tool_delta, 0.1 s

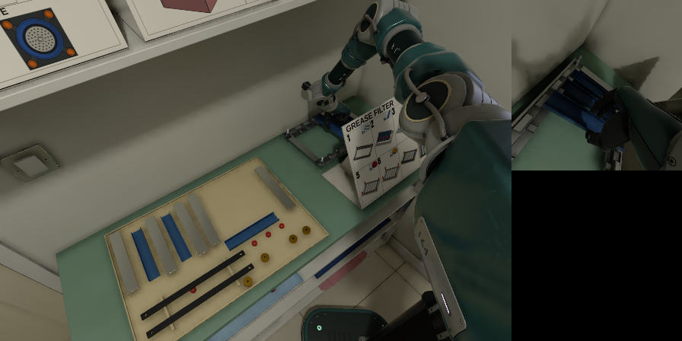R 264 736 862, -1 100 0, 83 1 56, 29, tips 15 23 124, 24 67 126, 6 68 125, -10 43 56, -22 42 51. Base. Camera 1649, -5 76 65, 100 7 0

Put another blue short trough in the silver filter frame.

R499519516500500500485t502515497i499492498m500494498r500500500l500500500
